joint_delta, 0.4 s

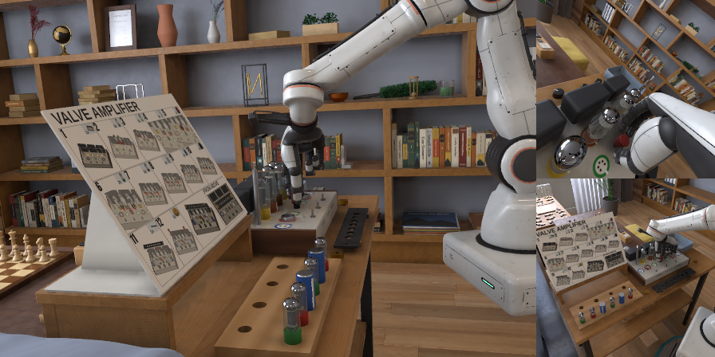R joints 15 6 115 -62 71 83, 499 -248 876, -1 1 -100, -9 -100 0, 31, tips 21 40 177, 34 93 178, 9 93 178, -14 57 93, -30 57 83. Torso joints 377. Base. Camera 699 1028 1178, -10 -98 -20, -99 12 -6

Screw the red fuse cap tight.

R503479524503457484501t500500500m500500500r500500500l500499501 B500500500
